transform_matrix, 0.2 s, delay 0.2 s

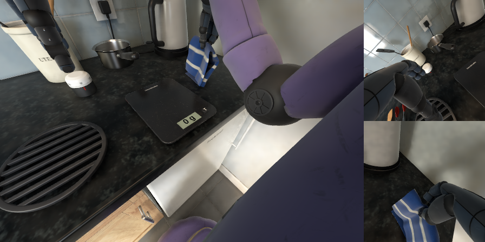R 503 -392 110, 7 18 -98, 15 -97 -17, 0, tips 18 37 104, 26 49 106, 7 49 106. L 475 -43 177, 0 0 -100, -100 0 0, 83, tips 17 11 104, 26 -92 107, 7 -92 107. Head -40 48. Camera 206 -51 248, 51 -43 -74, -64 -77 0
right matrix: 0.986 0.153 0.067 0.503 0.139 -0.973 0.183 -0.392 0.093 -0.171 -0.981 0.110; gripper: 0.000; thumb: 0.018 0.037 0.104; index: 0.026 0.049 0.106; middle: 0.007 0.049 0.106
left matrix: 0.000 -1.000 -0.002 0.475 -1.000 0.000 0.001 -0.043 -0.001 0.002 -1.000 0.177; gripper: 0.083; thumb: 0.017 0.011 0.104; index: 0.026 -0.092 0.107; middle: 0.007 -0.092 0.107
head: -0.697 0.836

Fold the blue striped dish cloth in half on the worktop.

right matrix: 0.988 0.153 0.006 0.510 0.139 -0.916 0.377 -0.443 0.064 -0.372 -0.926 0.069; thumb: 0.020 0.055 0.095; index: 0.026 0.036 0.099; middle: 0.007 0.043 0.103
left matrix: 0.000 -1.000 -0.001 0.475 -1.000 0.000 0.001 -0.043 -0.001 0.001 -1.000 0.177
